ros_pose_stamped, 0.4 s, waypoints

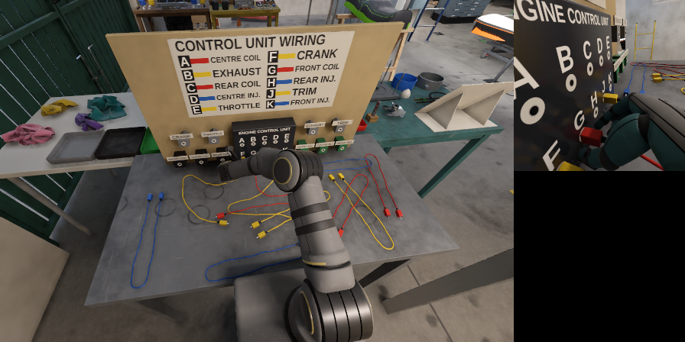R 639 72 62, 77 0 -64, 0 -100 0, 19, tips 12 17 105, 13 61 105, 5 37 61. Base. Head -8 49. Camera 17 148 706, 65 -9 -75, -14 -99 0
pose: {position: {x: 0.6385, y: 0.0720, z: 0.0617}, orientation: {x: 0.906, y: -0.001, z: 0.424, w: 0.001}}
gripper: {position: 0.0191}
thumb: {thumb_x: 0.0120, thumb_y: 0.0174, thumb_z: 0.1047}
index: {index_x: 0.0129, index_y: 0.0615, index_z: 0.1054}
middle: {middle_x: 0.0049, middle_y: 0.0368, middle_z: 0.0614}
base: {forward: 0.0000, left: 0.0000, turn_left: 0.000}
head: {pan: -0.141, tilt: 0.855}

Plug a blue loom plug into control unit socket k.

pose: {position: {x: 0.6169, y: 0.0660, z: 0.0823}, orientation: {x: 0.904, y: 0.013, z: 0.428, w: -0.005}}
gripper: {position: 0.0190}
thumb: {thumb_x: 0.0123, thumb_y: 0.0171, thumb_z: 0.1045}
index: {index_x: 0.0124, index_y: 0.0620, index_z: 0.1052}
middle: {middle_x: 0.0051, middle_y: 0.0366, middle_z: 0.0624}
base: {forward: 0.0000, left: -0.0002, turn_left: 0.000}
